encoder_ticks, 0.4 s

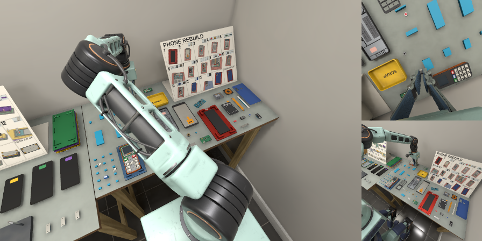R joints -28 63 -48 67 46 68 -8, 660 43 59, 1 0 -100, 20 98 0, 9. Torso joints 330. Base. Camera -13 102 659, 55 -28 -78, -45 -89 0
1733,2766,1504,2808,2566,2819,1956,9,330,0,0,2048

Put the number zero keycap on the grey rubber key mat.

1667,2673,1535,2988,2527,2730,1766,6,330,0,0,2048
